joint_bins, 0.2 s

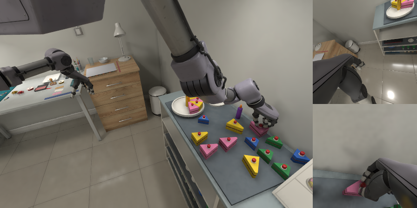R joints 12 20 44 -22 -46 86, 420 -571 67, 0 0 -100, 27 -96 0, 16, tips 15 31 125, 22 62 125, 5 62 126, -11 40 66, -27 38 59. L joints -46 13 135 6 -72 6, 167 305 212, -33 4 -94, -94 5 34, 96, tips 15 12 123, 26 -105 124, 5 -106 125, -16 -106 122, -40 -102 103. Torso joints 718. Base. Camera -237 -426 604, 68 44 -58, 47 -88 -11

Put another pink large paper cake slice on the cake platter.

128 128 128 128 128 128 21 128 133 128 128 125 128 128 124 128 128 128 128 128 128 128 128 128 128 128 128 128 255 128 128 128 128 128 128 128 128 128 128 128 128 128 128 128 128 128 128 128
